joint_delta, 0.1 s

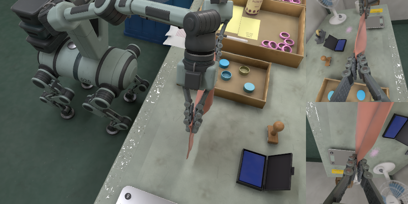R joints 121 9 116 21 34 89 -120, 698 -525 950, 15 -40 -91, 99 0 16, 3. L joints 117 -17 -112 23 -21 59 -41, 696 -292 963, 22 -77 -59, -96 -28 0, 2. Torso joints 125. Camera 724 -878 1500, -21 56 -80, 94 35 0

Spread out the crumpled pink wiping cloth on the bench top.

R500500500499500500500502 L497497501491502506500498
